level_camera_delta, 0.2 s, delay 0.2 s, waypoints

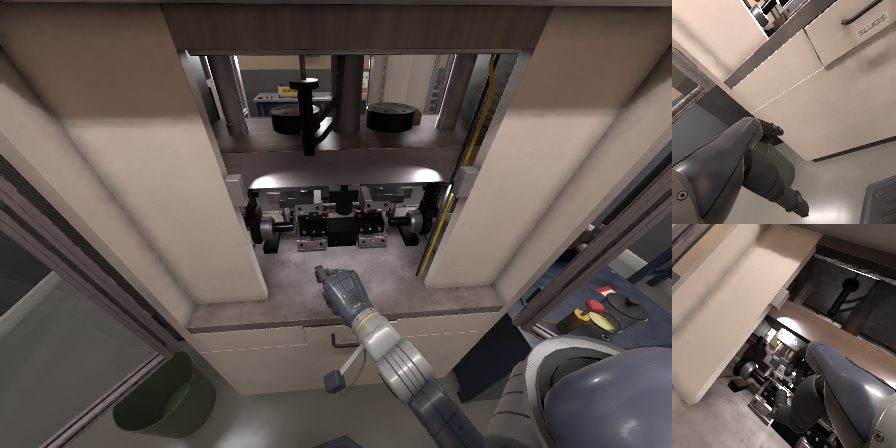R -33 448 308, -43 64 64, -35 -77 53, 11, tips 17 29 107, 18 65 108, 6 43 74, -10 40 66, -22 39 59. L -204 829 5, -6 97 23, 33 24 -91, 96, tips 15 12 123, 21 -106 124, 4 -106 125, -13 -107 122, -28 -104 102. Base. Head -15 40. Camera 1526, 0 64 77, 100 0 0

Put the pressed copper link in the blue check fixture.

R499501501500500500499t500500499i499499500m500500500r499500500l500500500 L500500501500500500500 B575560451
